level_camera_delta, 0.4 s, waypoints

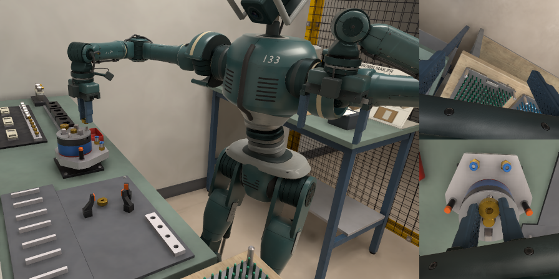R -381 378 1053, 0 100 0, 75 0 -66, 26. L 264 234 668, 0 100 0, 77 0 -64, 110. Base. Camera 536, 2 38 93, 100 -6 0

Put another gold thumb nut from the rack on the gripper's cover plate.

R500505500500500500474 L500500500 B500500500
